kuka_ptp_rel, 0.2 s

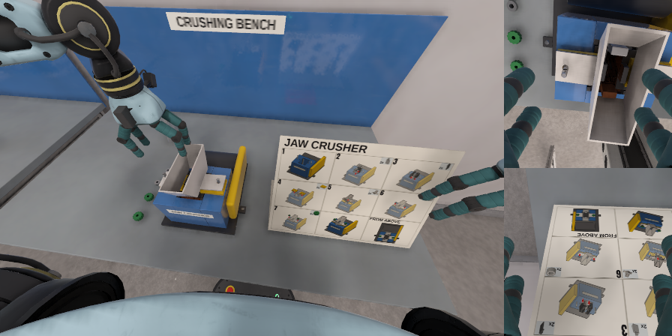R joints 90 100 -57 131 113 -114 -53, 284 -368 271, 0 0 -100, 0 100 0, 112, tips 19 -66 131, 19 66 131, -19 66 131, -19 -66 131. L joints -24 124 44 119 -56 86 -37, 383 236 269, 1 -3 -100, 8 -100 3, 83, tips 18 50 131, 19 -50 131, -19 -49 131, -19 50 131. Torso joints 634. Camera 126 6 546, 60 5 -79, 9 -100 0

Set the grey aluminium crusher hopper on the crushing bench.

R: PTP_REL {A1 -0.01, A2 -0.07, A3 0.01, A4 -0.02, A5 -0.01, A6 -0.02, A7 0.05}
L: PTP_REL {A1 -1.80, A2 1.35, A3 0.59, A4 3.28, A5 0.01, A6 -4.12, A7 -0.03}
L: GRIP(83.7)
